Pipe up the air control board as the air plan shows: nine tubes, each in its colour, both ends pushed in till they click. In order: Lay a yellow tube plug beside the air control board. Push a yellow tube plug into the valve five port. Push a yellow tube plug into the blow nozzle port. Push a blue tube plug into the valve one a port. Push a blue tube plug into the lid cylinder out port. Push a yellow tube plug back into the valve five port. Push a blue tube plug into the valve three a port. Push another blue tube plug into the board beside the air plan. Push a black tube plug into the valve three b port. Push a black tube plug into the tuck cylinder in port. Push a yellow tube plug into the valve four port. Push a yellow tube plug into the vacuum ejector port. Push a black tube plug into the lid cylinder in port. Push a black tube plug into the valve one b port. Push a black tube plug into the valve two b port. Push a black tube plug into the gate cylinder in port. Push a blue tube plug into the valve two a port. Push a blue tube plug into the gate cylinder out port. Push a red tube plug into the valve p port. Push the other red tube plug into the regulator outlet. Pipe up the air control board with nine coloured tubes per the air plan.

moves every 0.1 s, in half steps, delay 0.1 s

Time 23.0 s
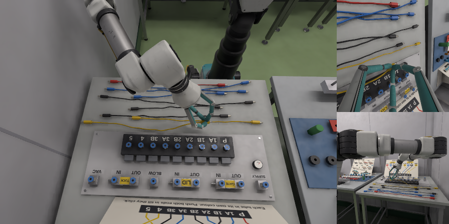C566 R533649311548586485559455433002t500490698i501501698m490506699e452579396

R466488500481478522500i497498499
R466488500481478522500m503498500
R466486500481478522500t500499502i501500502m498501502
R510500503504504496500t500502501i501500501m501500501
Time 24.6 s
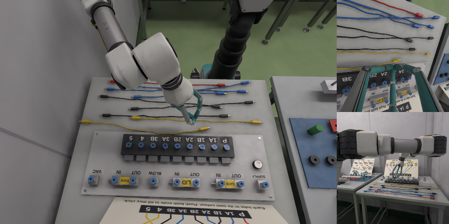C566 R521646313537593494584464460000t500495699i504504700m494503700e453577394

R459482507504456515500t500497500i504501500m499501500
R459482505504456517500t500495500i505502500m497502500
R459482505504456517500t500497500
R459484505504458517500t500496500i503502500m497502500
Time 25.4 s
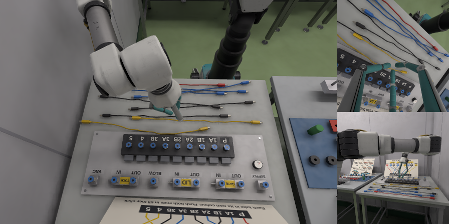C566 R505641315518597513598481505016t500486700i512507700m488507700e457575387

R455494505506456515500t500497500i502501500m498501500
R451496504505456513500t500498500
R451498502505454509500t500498500i503502500m498501500
R445498502505454507500i502501500
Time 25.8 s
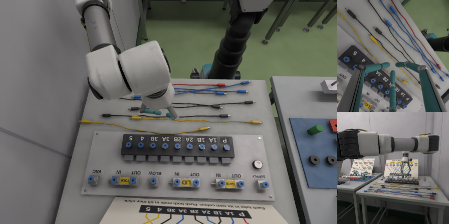C566 R496641315507598519595487530021t500483700i515508700m486508700e458573384

R445496502507454505500t500498500i502501500m497501500
R441498503507456507500t500498500m498501500
R441498505507456507500t500497500i502501500m498502500
R439498505507456507500
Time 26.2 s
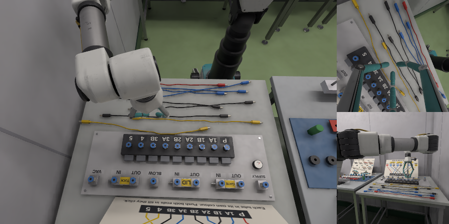C566 R487641315500597523585488550026t500481700i516509700m483509700e458573384

R439498505506454505500t500498500i503502500m498501500
R439498505506454505500
R441498505506454505500t500498500i502501500m497501500
R443498505507454507500t500498500m498501500
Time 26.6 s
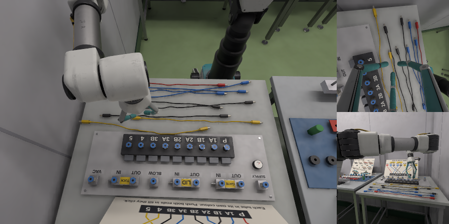C566 R474641316490596526567487573032t500478700i520511700m481511700e458572385

R445498504507456507500t500498500i502501500m498501500
R445498502509456509500
R445498502509458511500t500498500m499501500
R447500502512458516500
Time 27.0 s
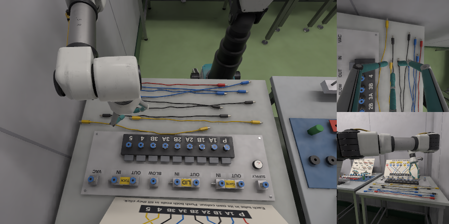C566 R465641316481594527550486586036t500476700i521512700m479512700e457572385

R449502502514460520500i501501500m499501500
R453506505514460522500t500499500
R455508503514462522500t500499500i501501500m498501500e502494496
R455510505514462522500
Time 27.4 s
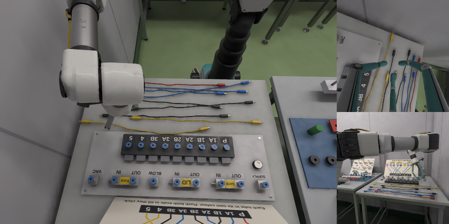C566 R454642316463589527528483594039t500474700i522513700m477513700e458571385

R453512503516462520500t500499500i501501500
R453514503516460520500
R453516505516460520500t500499500i502501500m499500500
R455518507514462522500t500499500
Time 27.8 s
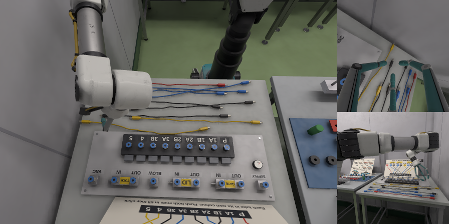C566 R446644316449582525511477597042t500473700i523514700m476514700e458571385

R455520507514462522500t500498500m499501500
R455524505514462522500
R455528505514462520500
R459536505512464516500
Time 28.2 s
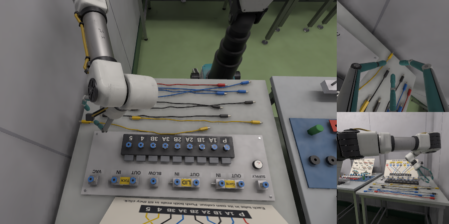C566 R436648316433572518491468594045t500471700i525515700m475515700e456572387

R465540506509466511500
R473538507507472507500
R481530506504480504500
R491516505
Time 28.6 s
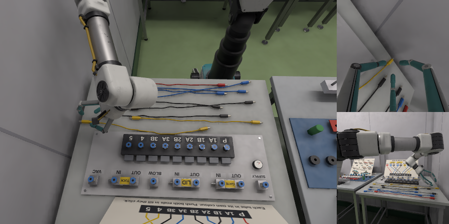C566 R431654316427568510478463590045t500471700i525515700m475515700e455574390

hold
R502500502500498500500
R502498502
hold
hold
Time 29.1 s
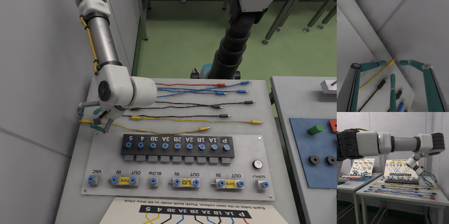C566 R430656316426567507475463589045t500471700i525515700m475515700e454574392

hold
hold
R500496502
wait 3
R498498504t500502500i498498500m502499500
R494502503500500502500t500506500i495497500m505497500
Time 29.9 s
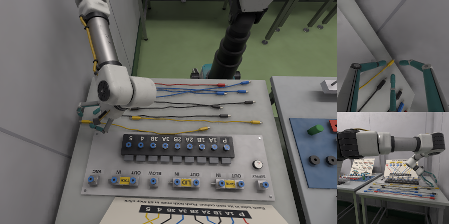C566 R430656316427567507475463589045t500471700i525515700m475515700e454574392

R487506505500500504500
R486510502t500506500i495497500m505497500
R484512502499500506500t500504499i495497499m505497499
R481514504t500508498i490494497m510494497
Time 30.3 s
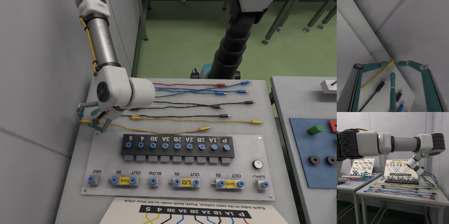C566 R428657316426566508475462589032t500477700i520511700m481512700e454575392

R481516504499500506500t500501500i498499500m501499500
R483518504t500504500i495497499m504497499
R488518503500498504500t500499501i503502501m497502501
R490516501
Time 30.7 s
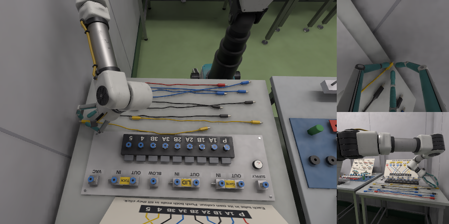C566 R424661317424564508477462589018t500483699i512507699m487507698e454576391

R494512501
R496508502500500500500
R500504502
hold
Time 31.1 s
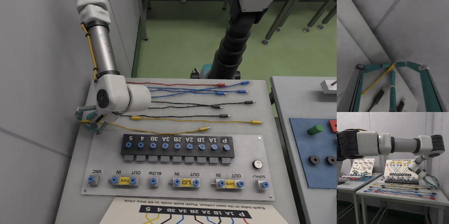C566 R422663316423564507476461589023t500482699i515509699m484509699e454577391

R502498502
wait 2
R502498502
hold
R502500502
hold
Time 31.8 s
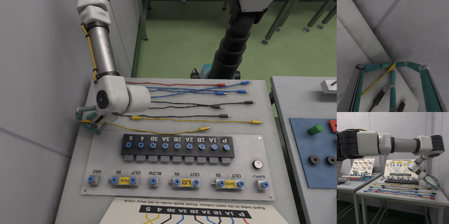C566 R422664316423564507476461589023t500482699i515509699m484509699e454577391

R502500502
R502500502
hold
R502500502t500499500
R502496502
hold
Rt500498501
Rt500498501
